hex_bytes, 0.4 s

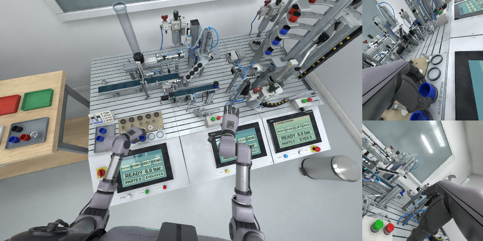R 255 675 281, 27 80 53, 11 -57 81, 96, tips 15 -12 123, 26 105 124, 5 106 125, -16 106 122, -40 102 103. L -272 848 206, 2 100 2, -61 3 -79, 33, tips 16 -23 124, 23 -72 125, 5 -70 125, -12 -43 55, -28 -40 51. Base. Camera 886, 0 93 36, 100 0 0

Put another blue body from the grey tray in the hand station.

80080080080080080000080080080080080080080080080080080080080080080080E80481F800800800CDC7ED89E82D80C7AD8168007AB827800800800800800800800800800
